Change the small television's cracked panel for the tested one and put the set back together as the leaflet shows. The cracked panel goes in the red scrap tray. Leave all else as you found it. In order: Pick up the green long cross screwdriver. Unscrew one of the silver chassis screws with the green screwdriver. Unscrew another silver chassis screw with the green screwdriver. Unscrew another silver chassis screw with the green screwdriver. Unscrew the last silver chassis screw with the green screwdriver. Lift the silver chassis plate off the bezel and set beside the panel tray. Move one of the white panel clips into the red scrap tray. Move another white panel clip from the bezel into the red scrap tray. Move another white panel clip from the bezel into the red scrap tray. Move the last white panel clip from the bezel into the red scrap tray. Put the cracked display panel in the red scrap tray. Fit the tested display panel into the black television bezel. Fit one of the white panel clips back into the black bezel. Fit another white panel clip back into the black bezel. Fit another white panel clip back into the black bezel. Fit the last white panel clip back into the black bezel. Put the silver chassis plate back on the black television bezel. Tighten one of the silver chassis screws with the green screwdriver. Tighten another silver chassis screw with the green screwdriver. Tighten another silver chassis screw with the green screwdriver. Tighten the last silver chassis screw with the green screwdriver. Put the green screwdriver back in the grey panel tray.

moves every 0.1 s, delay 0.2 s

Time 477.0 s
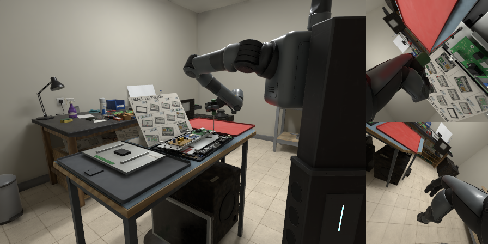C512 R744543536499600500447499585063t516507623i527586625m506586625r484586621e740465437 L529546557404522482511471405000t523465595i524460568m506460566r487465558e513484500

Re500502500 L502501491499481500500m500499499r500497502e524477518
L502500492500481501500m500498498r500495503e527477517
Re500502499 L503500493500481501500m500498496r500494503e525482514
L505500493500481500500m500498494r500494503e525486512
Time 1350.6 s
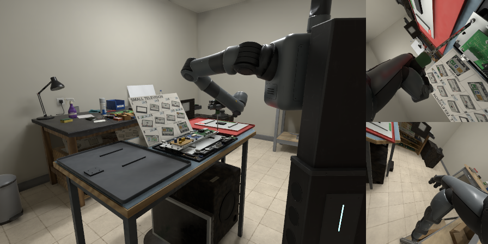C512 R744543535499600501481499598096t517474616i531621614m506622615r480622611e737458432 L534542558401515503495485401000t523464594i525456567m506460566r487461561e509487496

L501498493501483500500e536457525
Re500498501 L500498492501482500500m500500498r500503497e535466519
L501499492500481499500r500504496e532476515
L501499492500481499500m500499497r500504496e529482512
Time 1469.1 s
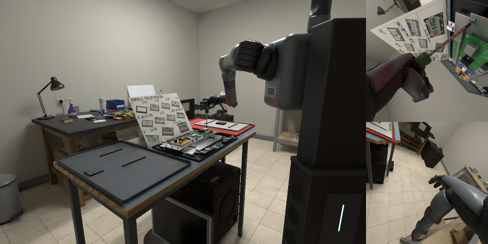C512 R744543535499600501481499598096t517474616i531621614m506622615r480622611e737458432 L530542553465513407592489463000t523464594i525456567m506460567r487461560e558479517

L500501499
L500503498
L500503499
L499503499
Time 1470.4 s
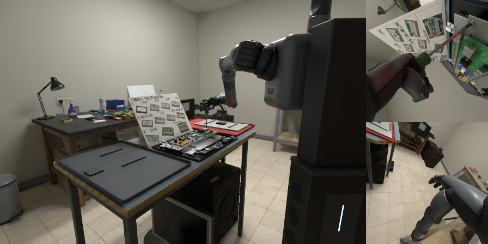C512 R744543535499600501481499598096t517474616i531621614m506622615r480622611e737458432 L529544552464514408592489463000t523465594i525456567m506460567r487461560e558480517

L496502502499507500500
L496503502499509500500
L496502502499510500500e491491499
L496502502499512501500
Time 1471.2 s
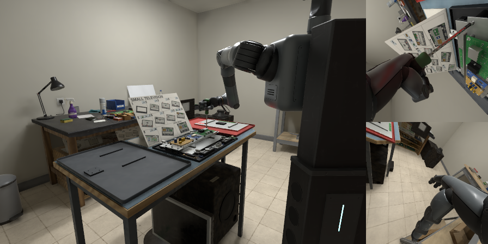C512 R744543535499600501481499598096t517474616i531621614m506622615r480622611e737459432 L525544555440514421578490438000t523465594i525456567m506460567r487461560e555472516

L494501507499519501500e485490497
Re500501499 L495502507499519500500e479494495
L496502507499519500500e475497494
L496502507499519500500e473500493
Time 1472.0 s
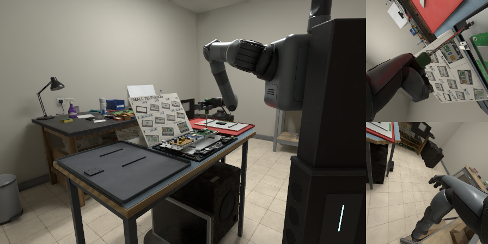C512 R744543535499600501481499598096t517474616i531621614m506622615r480622611e737458432 L520544563407513466533489406000t523465594i525456567m506460567r487461560e537465512

L498503509499519501500e474506488
L499503508499519501500e473507486
L499503509500519501500e473508485
L499502510500519501500e474508484
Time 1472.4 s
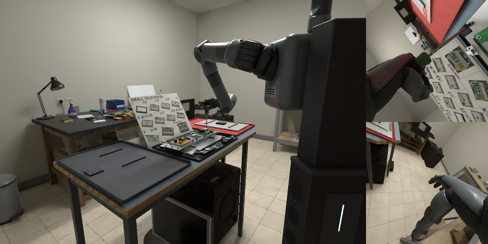C512 R744543535499600501481499598096t517474616i531621614m506622615r480622611e737458432 L518544568401514493505489401000t523465594i525456567m506460567r487461560e525466507

L500502509500519501500e475508483
L502502509500519501500e476508482
L503502509500519501500e477509481
L503502508500518501500e481509482
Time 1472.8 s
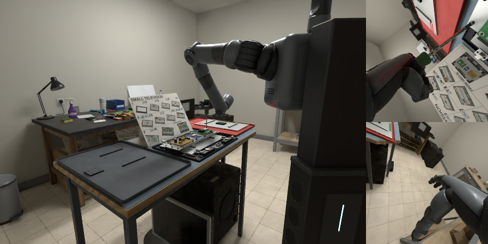C512 R744543535499600501481499598096t517474616i531621614m506622615r480622611e737458432 L519544573403514521478490403000t523465594i525456567m506460567r487461560e514469500

L502502505500512501500e489505489
Le496503496
hold
hold
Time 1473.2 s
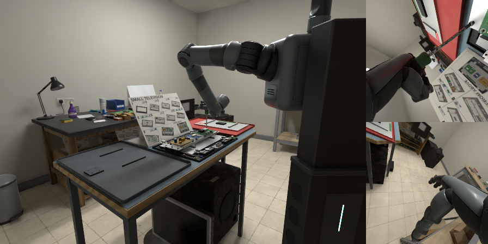C512 R744543535499600501481499598096t517474616i531621614m506622615r480622611e737459432 L520544576409513540458489410000t523465594i525456567m506460567r487461560e506472493

L502502503500506501500e495504495
L503502505500512501500e489506488
L503502506500515500500e485506483
L504501506501518500500e486503482
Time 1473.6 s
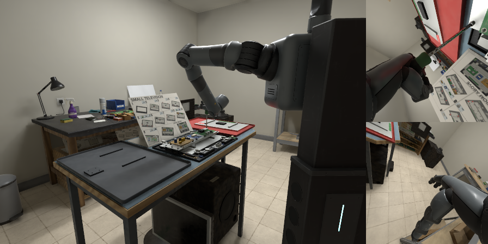C512 R744543535499600501481499598096t517474616i531621614m506622615r480622611e737458432 L521544578412513546453489412000t523465594i525456567m506460567r487461560e505472491

L505501507501519500500
L506501506500520500500
L507501506500520500500
L507501505500519500500
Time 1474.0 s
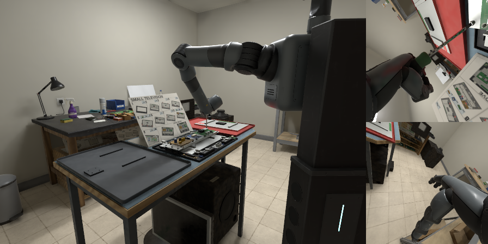C512 R744543535499600501481499598096t517474616i531621614m506622615r480622611e737459432 L523544581427513567432490428000t523465594i525456567m506461567r487461560e499473484

L507502505500519500500
L507502505500520500500e498496496
L507502504500519500500e500495499
L508502504500519500500
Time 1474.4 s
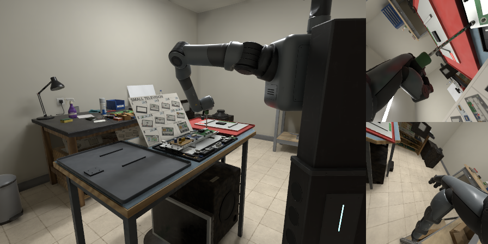C512 R744543535499600501481499598096t517474616i531621614m506622615r480622611e737459432 L527544585449513585414489450000t523465594i525456567m506461567r487461560e497472480

L509502503500519500500
L509501502500519500500
L509501502500519500500
L510501501500519500500
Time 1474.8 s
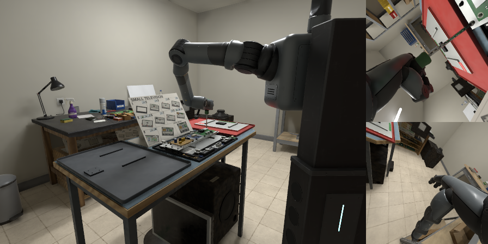C512 R744543535499600501481499598096t517474616i531621614m506622615r480622611e737458432 L532544586475513596403489477000t523465594i525456567m506461566r487461560e497470480

L510501500500519500500
L509501500500520500500e508501512
L509501499500520499500e508504512
L509501498501519499500e507506511
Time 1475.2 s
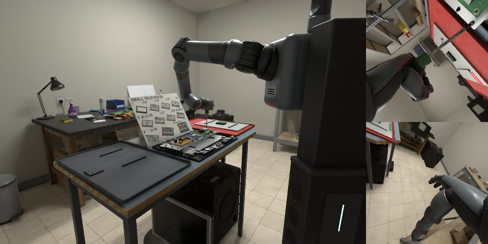C512 R744543535499600501481499598096t517474616i531621614m506622615r480622611e737458432 L537544587503513599401489505000t523465594i525456567m506461566r487461560e500467484

L509501497501519500500e507507512
L508501496500518500500
L507501496500517500500
L506501497501514500500
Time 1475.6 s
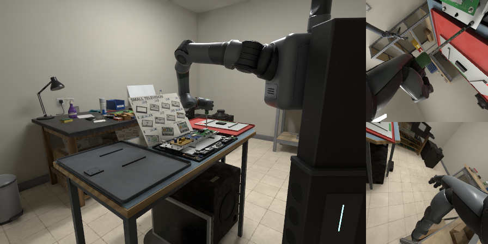C512 R744543535499600501481499598096t517474616i531621614m506622615r480622611e737458432 L542544586532513594406489533000t523465594i525456567m506461566r487461560e503469488

L504501498501508499500
hold
hold
hold
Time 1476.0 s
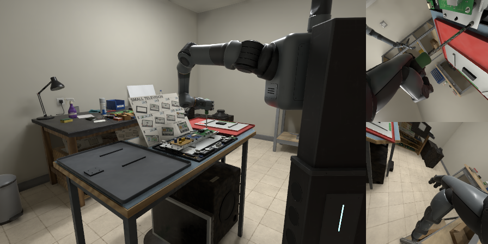C512 R744543535499600501481499598096t517474616i531621614m506622615r480622611e737458432 L545544585547514587413489548000t523465594i525456567m506461566r487461560e506471493

L501499501500499500500
L502497502500498501500
L502494503500498501500
L501492502500497500500
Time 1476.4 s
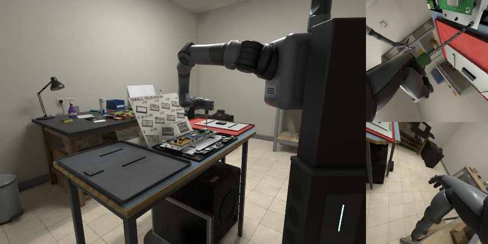C512 R744543535499600501481499598096t517474616i531621614m506622615r480622611e737458432 L545544585546515588413489547000t523465594i525456567m506461566r487461560e506471493

L497493502500491500500
L493496503500485500500
L491499503500482500500
L491500502500481500500
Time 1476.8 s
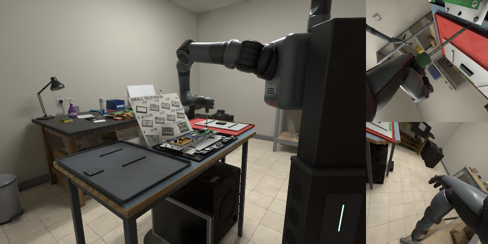C512 R744543536499600501481499598096t517474616i531621614m506622615r480622611e737458432 L544542586536515592408488538000t523465594i525456567m506461566r487461561e505468491

L491500501500481500500
L492500500500482500500
L492500500500482500500
L491500499500482500500
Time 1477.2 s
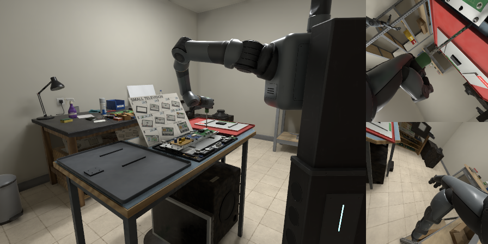C512 R744543536499600501481499598096t517474616i531621614m506622615r480622611e737458432 L538542588509515599401488511000t523465594i525456567m506461566r487461561e500467484

L491499499500482500500
L491499499500482500500
L491499498500482500500
L492499497500482500500
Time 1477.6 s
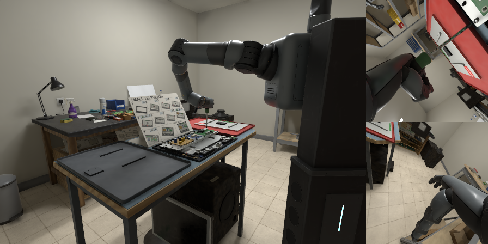C512 R744543535499600501481499598096t517474616i531621614m506622615r480622611e737458432 L534542587482515597402488483000t523465594i525456567m506461566r487461561e496469478

L492499497501481500500e499505499
L491500497501481500500e502503504
L492500497501481500500
L492500497500481500500
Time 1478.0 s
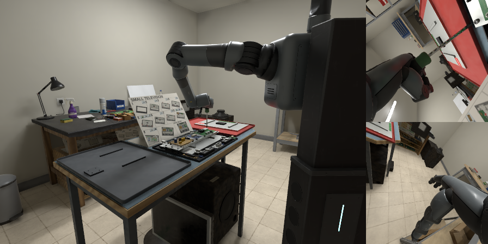C512 R744543535499600501481499598096t517474616i531621614m506622615r480622611e737458432 L529542586456515588410488457000t523465594i525456567m506461566r487461561e494473475

L493499496500481500500
L493499494501481501500
L493500493501481501500
L493499494500481500500
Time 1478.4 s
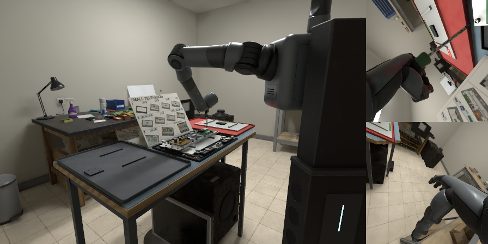C512 R744543535499600501481499598096t517474616i531621614m506622615r480622611e737458432 L525542583433516573426488434000t523465594i525456567m506461566r487461561e495474478

L495499494500481500500
L496500493501482501500e510505516
L498500495501489501500
L500498499501496500500
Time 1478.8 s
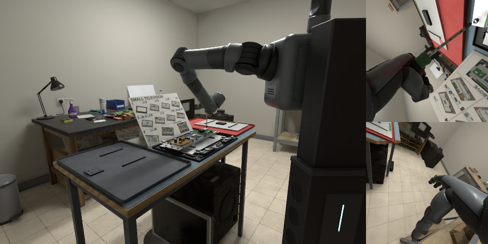C512 R744543535499600501481499598096t517474616i531621614m506622615r480622611e737458432 L521542579416515551447487416000t523465594i525456567m506461566r487461561e498477483

L500499500
hold
L499499499500498500500
L498500497500492500500
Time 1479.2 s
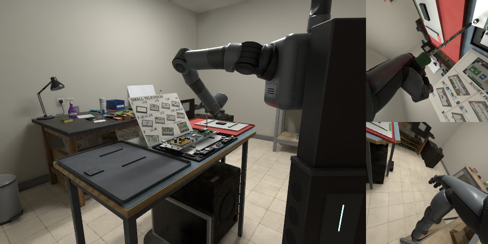C512 R744543535499600501481499598096t517474616i531621614m506622615r480622611e737458432 L521542578412515546452488413000t523465594i525456567m506461566r487461561e500478486

L496500495500485500500
L496500493500482500500
L497499492500482500500
L498499491500481500500
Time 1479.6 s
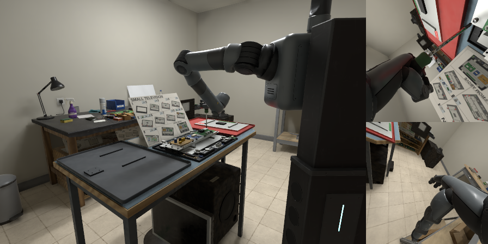C512 R744543535499600501481499598096t517474616i531621614m506622615r480622611e737458432 L519542576406515532466488407000t523465594i525456567m506461566r487461561e502480488

L499499490500481500500e514507515
L499500491500481500500e514507514
L499500491500481500500e514509513
L501499491500481500500e514509512
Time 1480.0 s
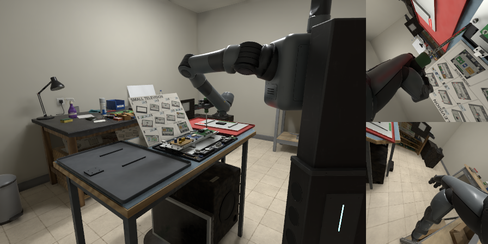C512 R744543535499600501481499598096t517474616i531621614m506622615r480622611e737458432 L518542571401515505493488401000t523465594i525456567m506461566r487461561e507483494

L501499490500481500500
L502499490500482500500
L502500491500482500500e515505511
L503501491500481500500e524484518
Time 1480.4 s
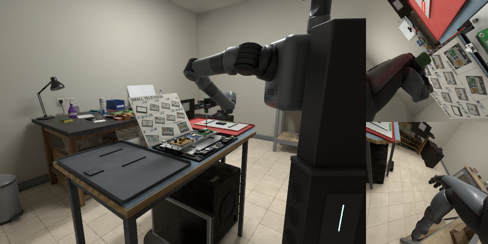C512 R744543535499600501481499598096t517474616i531621614m506622615r480622611e737459432 L518542566404515477521488403000t523465594i525456567m506461566r487461561e512487499

L504500491500481500500e531469522
L505497492501482500500e531470520
L505498492501482500500e530479515
L505498492501481499500e530483513
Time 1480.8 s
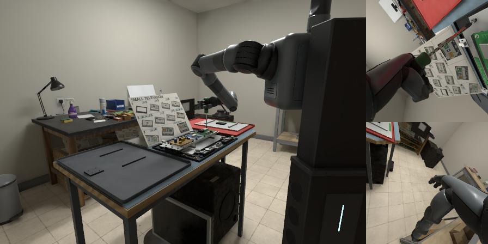C512 R744543536499600501481499598096t517474616i531621614m506622615r480622611e737458432 L520543561414514452547488413000t523465594i525456567m506461566r487461561e522482506

L505499493500481499500e529490511
L506499494500482499500e527494509
L506500495501482499500e527497508
L505500495501481500500e529500507
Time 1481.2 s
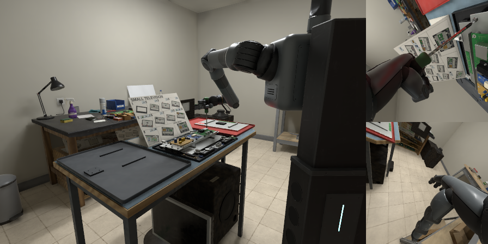C512 R744543535499600501481499598096t517474616i531621614m506622615r480622611e737458432 L523542556431514429570488429000t523465594i525456567m506461566r487461561e535475512

L505500495500482500500e528503506
L506500496500485499500e523504504
L505500497501488499500e519504503
L504500497500490500500e517505501
